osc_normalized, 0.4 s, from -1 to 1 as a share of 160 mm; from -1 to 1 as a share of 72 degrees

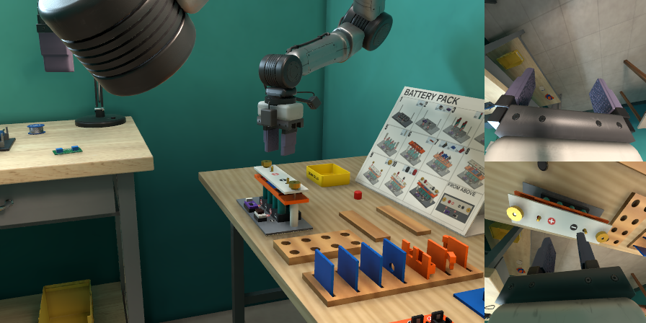R 228 -259 168, 0 0 -100, -84 54 0, 39. L 442 193 394, 0 0 -100, 0 100 0, 94. Base. Camera 56 836 439, 22 -94 -26, -97 -23 -1

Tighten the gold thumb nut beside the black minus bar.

[-0.095, 0.158, 0.025, -0.005, -0.002, 0.533, 0.18, 0.000, 0.000, 0.000, 0.000, 0.000, 0.000, -1.00, 0.000, 0.000, 0.000]
